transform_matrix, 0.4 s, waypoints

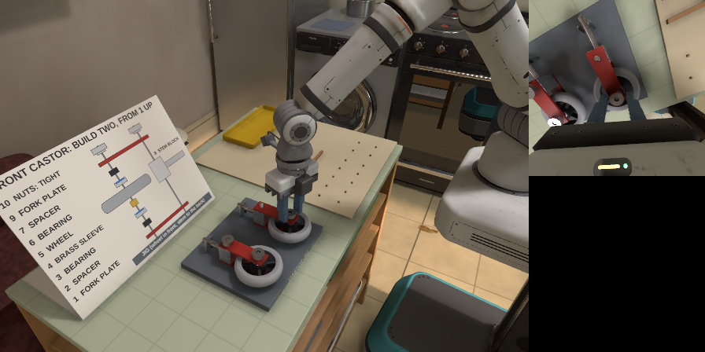R 425 424 883, 0 0 -100, -23 -97 0, 35. Camera 87 975 1453, 48 -65 -59, -81 -59 -1
matrix: 0.973 -0.230 0.002 0.425 -0.230 -0.973 -0.002 0.424 0.002 0.001 -1.000 0.883; gripper: 0.035

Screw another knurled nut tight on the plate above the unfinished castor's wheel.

matrix: 0.735 0.678 0.002 0.429 0.678 -0.735 0.001 0.423 0.002 0.000 -1.000 0.885
